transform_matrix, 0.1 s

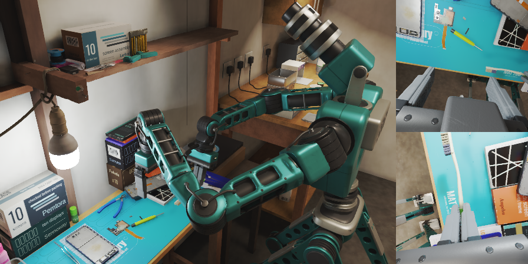R 448 153 198, 0 26 -97, 100 0 0, 7. L 466 359 304, 0 0 -100, 0 -100 0, 94. Camera -86 941 897, 50 -73 -46, -82 -57 2
right matrix: 0.002 1.000 0.002 0.448 0.967 -0.003 0.256 0.153 0.256 0.001 -0.967 0.198; gripper: 0.007
left matrix: 1.000 0.000 0.000 0.466 0.000 -1.000 0.000 0.359 0.000 0.000 -1.000 0.304; gripper: 0.094

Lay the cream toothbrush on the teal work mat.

right matrix: 0.002 1.000 0.004 0.446 0.966 -0.003 0.258 0.164 0.258 0.004 -0.966 0.188; gripper: 0.005
